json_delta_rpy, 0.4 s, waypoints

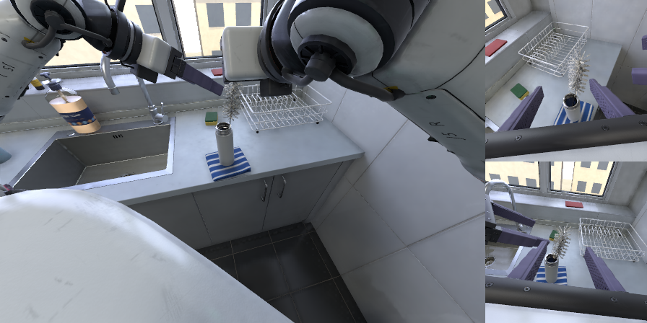R 450 213 385, 64 63 -43, 69 -72 -3, 76. L 463 349 340, 79 -14 -60, -18 -98 -1, 94. Camera 139 41 500, 60 36 -72, 51 -86 0

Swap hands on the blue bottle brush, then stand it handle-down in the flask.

{"right": {"position": {"x": 0.0, "y": 0.2, "z": 0.0}}, "left": {"position": {"x": -2.4, "y": 0.3, "z": 1.3}, "rotation": {"roll": 0.1, "pitch": 0.2, "yaw": 0.0}}}
